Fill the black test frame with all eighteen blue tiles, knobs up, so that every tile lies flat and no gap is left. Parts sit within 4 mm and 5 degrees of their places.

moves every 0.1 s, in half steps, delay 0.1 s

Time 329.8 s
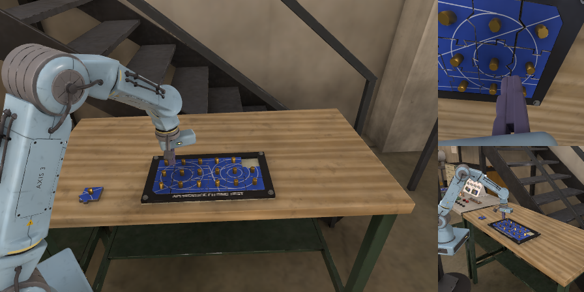C534 R460632424500600499408500462000e429540361

hold
R500500500
hold
hold
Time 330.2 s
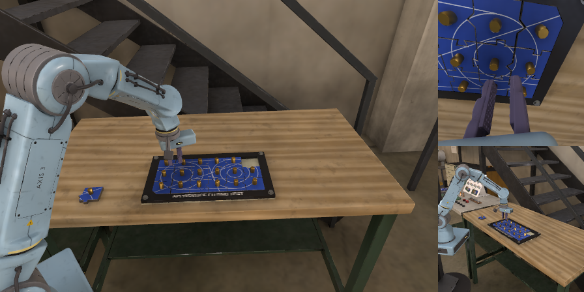C534 R460632424500600499408500462030e429540361

hold
R497500499
R489500498
R475500494
R451500487
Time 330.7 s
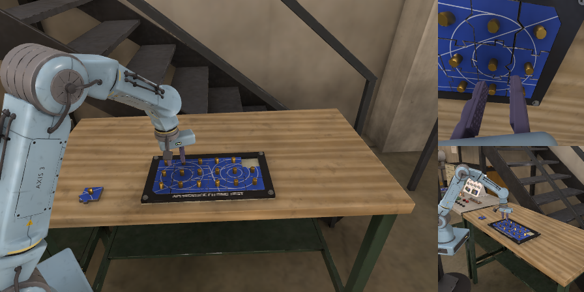C534 R458632424500600499408500462030e428539360

R427500478500502500500
R406500473
R395500470500502500500
R390500468
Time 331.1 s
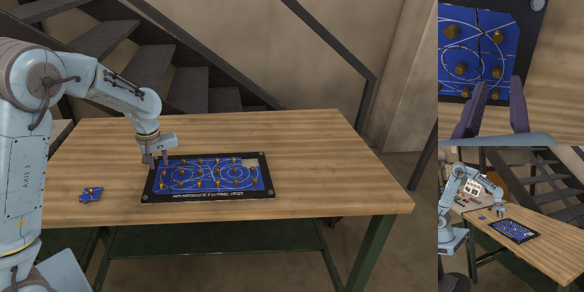C534 R441632419500600500407500463030e418534354

R390498468500502500500
R390500470
R392500469500502500500
R397500470
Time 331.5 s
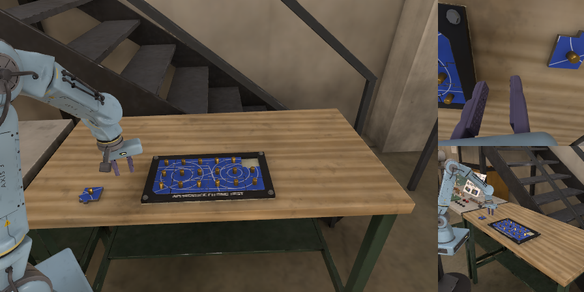C534 R417632412501600500407501464030e407530347

R406500473499502503500
R428508480499502503500
R451518485
R476524491
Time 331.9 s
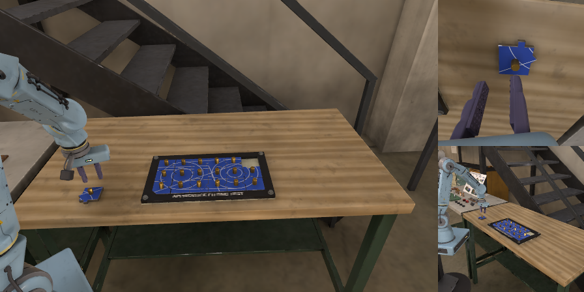C534 R398633406500600500406500465030e402529345

R490526497
R498518501
hold
hold
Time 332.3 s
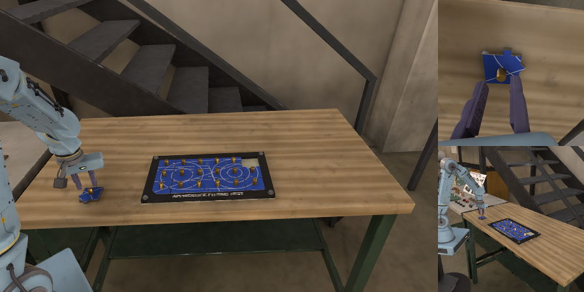C534 R396638406500600500406500465030e403530348

R503516508
R505530513
R506530511
R505524502
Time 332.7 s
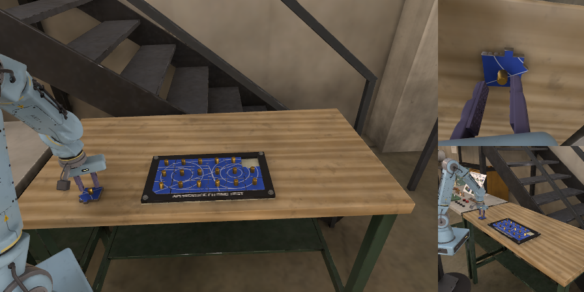C534 R397641407500600500406500465030e404531351

R505516502
R503510503500500500470
R503504501
hold
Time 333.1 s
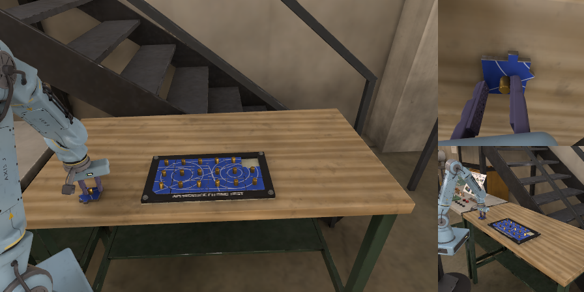C534 R398645408500600500406500465027e405532355

hold
hold
hold
R500498500
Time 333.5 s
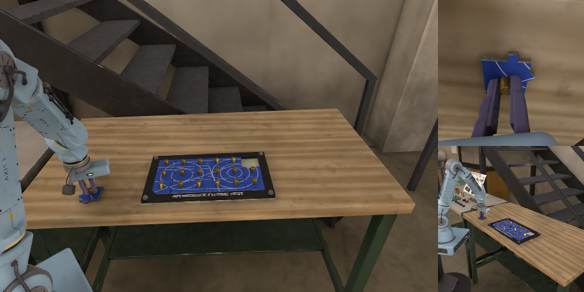C534 R398645408500600500406500465013e405532355

R500488500
R503472501
R510456503
R521448506
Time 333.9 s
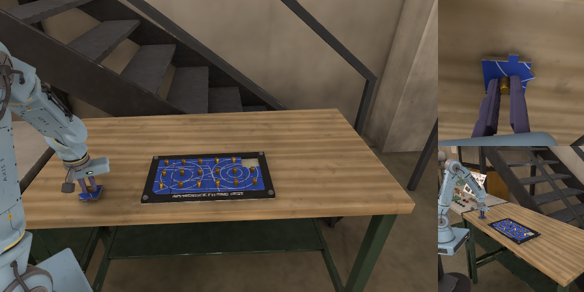C534 R398641408500600500406500465013e405531351

R546454512
R572464520
R596480527500502500500
R610492530
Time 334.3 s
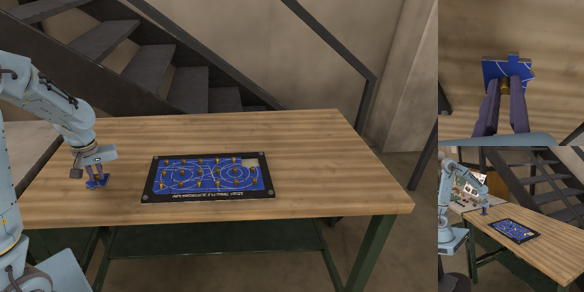C534 R408633411500600500406500465013e406530348

R613500529
R618500532
R618500532
R616498530
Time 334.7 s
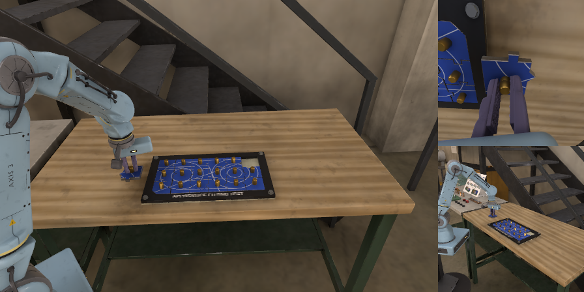C534 R436632418500600499406499466013e419534355

R616498530
R616498530501502497500
R614500531
R613498529
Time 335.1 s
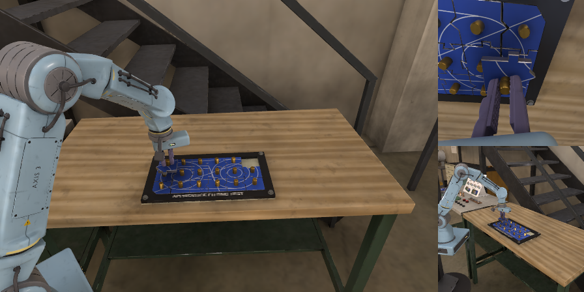C534 R458632424500600499406500467013e429539361

R616498530
R616498530
R616500530
R618500530502502499500
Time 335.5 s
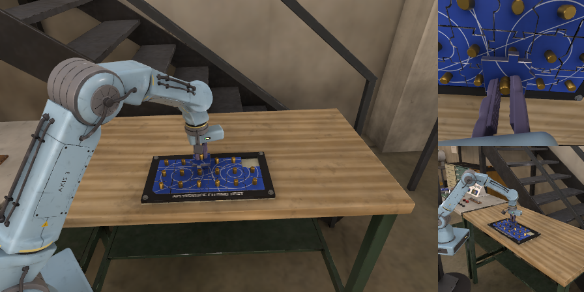C534 R483632431500600499406500467013e442549368

R611500528
R602498527
R588500523
R574506519
